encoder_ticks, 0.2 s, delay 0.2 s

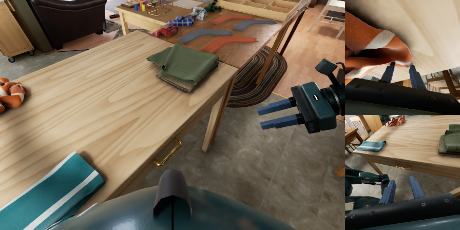R joints 99 86 -109 116 -42 52 -72, 387 -236 951, 15 80 -58, 98 -18 0, 38. L joints 71 65 -86 37 69 -60 -116, 448 763 819, 6 49 -87, -99 12 0, 38. Torso joints 344. Base. Head 0 48. Camera 108 0 1271, 67 0 -74, 0 -100 0
3175,3025,810,3372,1570,2636,1231,38,2857,2788,1066,2464,2837,1367,726,38,344,0,0,2048,2048,2594

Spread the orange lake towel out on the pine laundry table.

3175,3024,810,3372,1569,2636,1233,38,2852,2774,1068,2436,2843,1372,711,38,344,0,0,2048,2049,2593
